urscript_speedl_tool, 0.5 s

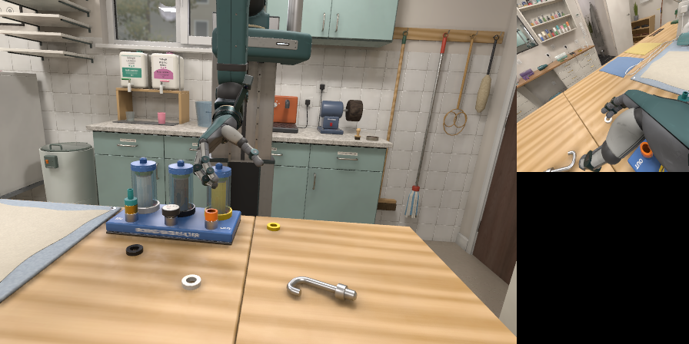R -35 150 562, 56 55 -61, -81 26 -52, 83, tips 15 -2 124, 21 96 125, 5 96 125. Base. Camera 325, 1 26 96, 100 -5 0

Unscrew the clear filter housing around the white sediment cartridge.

speedl(in_tool([-0.022, 0.071, -0.220, -0.37, 0.28, 1.58]), a=5)
rq_move(36)
set_thumb([0.000, 0.000, 0.000])
set_index([0.000, 0.000, 0.000])
set_middle([0.000, 0.000, 0.000])
set_base([0.000, 0.000, 0.000])
